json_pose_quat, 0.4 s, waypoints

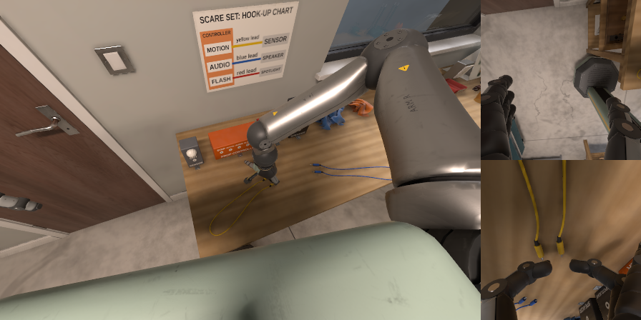R 444 -179 54, 20 -20 -96, 85 52 7, 21, tips 0 -20 129, 23 102 130, 0 18 130, -23 102 130. L 306 469 337, 0 0 -100, 0 -100 0, 126, tips 0 76 145, 23 -74 147, 0 -74 147, -23 -74 147. Base. Head -10 55. Camera 124 -10 660, 56 -10 -82, -17 -99 0
{"right": {"position": [0.444, -0.179, 0.054], "rotation": [0.140, 0.489, 0.860, -0.038], "gripper": 0.021, "thumb": [0.000, -0.020, 0.129], "index": [0.023, 0.102, 0.130], "middle": [0.000, 0.018, 0.130], "ring": [-0.023, 0.102, 0.130]}, "left": {"position": [0.306, 0.469, 0.337], "rotation": [0.001, 1.000, 0.000, -0.001], "gripper": 0.126, "thumb": [0.000, 0.076, 0.145], "index": [0.023, -0.074, 0.147], "middle": [0.000, -0.074, 0.147], "ring": [-0.023, -0.074, 0.147]}, "base": [0.000, 0.000, 0.000], "head": [-0.172, 0.961]}

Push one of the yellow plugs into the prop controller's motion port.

{"right": {"position": [0.449, -0.170, 0.007], "rotation": [0.139, 0.448, 0.882, -0.034], "gripper": 0.020, "index": [0.023, 0.103, 0.130], "middle": [0.000, 0.017, 0.130], "ring": [-0.023, 0.103, 0.130]}, "left": {"position": [0.307, 0.469, 0.337]}}
